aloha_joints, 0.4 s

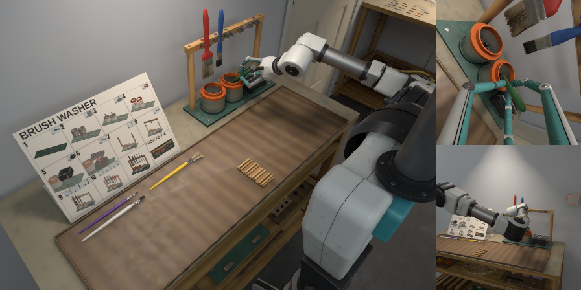R joints 12 66 -9 104 -137 50 -100, 656 -450 139, 80 -9 -59, 30 -79 53, 10, tips 0 -12 198, 10 6 198, -10 6 198. Torso joints 384. Base. Camera -30 386 851, 49 -50 -72, -70 -71 2
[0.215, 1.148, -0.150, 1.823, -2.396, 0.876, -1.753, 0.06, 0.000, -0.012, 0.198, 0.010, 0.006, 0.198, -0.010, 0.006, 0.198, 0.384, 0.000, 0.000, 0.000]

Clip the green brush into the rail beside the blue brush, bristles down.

[0.335, 1.158, -0.191, 1.791, -2.290, 1.010, -1.827, 0.00, 0.000, -0.006, 0.196, 0.001, 0.000, 0.195, 0.000, 0.001, 0.195, 0.384, 0.000, 0.000, 0.000]
